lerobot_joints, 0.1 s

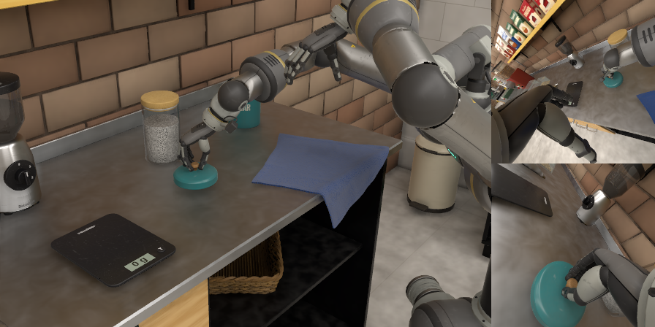R joints -37 145 62 82 79 -51 55, 828 -177 455, 0 0 -100, 100 0 0, 11, tips 13 25 104, 18 47 105, 3 50 105, -10 43 103, -23 46 92. L joints 158 22 -75 102 92 -105 81, 578 -9 733, 0 0 -100, -100 0 0, 81, tips 13 10 103, 18 -89 104, 3 -90 105, -11 -90 102, -24 -88 86. Torso joints 124. Camera 794 1092 1093, -6 -89 -45, -100 7 1
{"right_j1.pos": -37.1, "right_j2.pos": 144.9, "right_j3.pos": 61.6, "right_j4.pos": 82.2, "right_j5.pos": 78.6, "right_j6.pos": -51.1, "right_j7.pos": 54.8, "right_grip.pos": 14, "right_thumb_x.pos": 12.8, "right_thumb_y.pos": 25.0, "right_thumb_z.pos": 104.0, "right_index_x.pos": 18.0, "right_index_y.pos": 47.1, "right_index_z.pos": 105.4, "right_middle_x.pos": 3.3, "right_middle_y.pos": 50.1, "right_middle_z.pos": 105.1, "right_ring_x.pos": -10.4, "right_ring_y.pos": 43.4, "right_ring_z.pos": 102.6, "right_little_x.pos": -22.8, "right_little_y.pos": 46.0, "right_little_z.pos": 91.6, "left_j1.pos": 158.2, "left_j2.pos": 21.8, "left_j3.pos": -74.6, "left_j4.pos": 102.2, "left_j5.pos": 91.8, "left_j6.pos": -104.8, "left_j7.pos": 80.5, "left_grip.pos": 100, "left_thumb_x.pos": 12.6, "left_thumb_y.pos": 10.3, "left_thumb_z.pos": 103.3, "left_index_x.pos": 17.7, "left_index_y.pos": -89.0, "left_index_z.pos": 104.3, "left_middle_x.pos": 3.4, "left_middle_y.pos": -89.5, "left_middle_z.pos": 105.3, "left_ring_x.pos": -10.5, "left_ring_y.pos": -90.1, "left_ring_z.pos": 102.1, "left_little_x.pos": -23.6, "left_little_y.pos": -87.9, "left_little_z.pos": 85.7, "t1.pos": 123.6}

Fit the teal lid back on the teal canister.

{"right_j1.pos": -32.3, "right_j2.pos": 141.6, "right_j3.pos": 61.8, "right_j4.pos": 83.7, "right_j5.pos": 81.8, "right_j6.pos": -55.1, "right_j7.pos": 52.7, "right_grip.pos": 0, "right_thumb_x.pos": 13.8, "right_thumb_y.pos": 33.0, "right_thumb_z.pos": 102.0, "right_index_x.pos": 17.0, "right_index_y.pos": 41.1, "right_index_z.pos": 103.4, "right_middle_x.pos": 3.4, "right_middle_y.pos": 47.4, "right_middle_z.pos": 104.0, "right_ring_x.pos": -10.4, "right_ring_y.pos": 43.6, "right_ring_z.pos": 102.6, "right_little_x.pos": -22.6, "right_little_y.pos": 45.7, "right_little_z.pos": 91.5, "left_j1.pos": 158.1, "left_j2.pos": 21.6, "left_j3.pos": -74.7, "left_j4.pos": 102.1, "left_j5.pos": 91.7, "left_j6.pos": -104.8, "left_j7.pos": 80.5, "left_grip.pos": 100, "left_thumb_x.pos": 12.6, "left_thumb_y.pos": 10.3, "left_thumb_z.pos": 103.3, "left_index_x.pos": 17.7, "left_index_y.pos": -89.0, "left_index_z.pos": 104.3, "left_middle_x.pos": 3.4, "left_middle_y.pos": -89.5, "left_middle_z.pos": 105.3, "left_ring_x.pos": -10.5, "left_ring_y.pos": -90.1, "left_ring_z.pos": 102.1, "left_little_x.pos": -23.6, "left_little_y.pos": -87.9, "left_little_z.pos": 85.7, "t1.pos": 124.0}
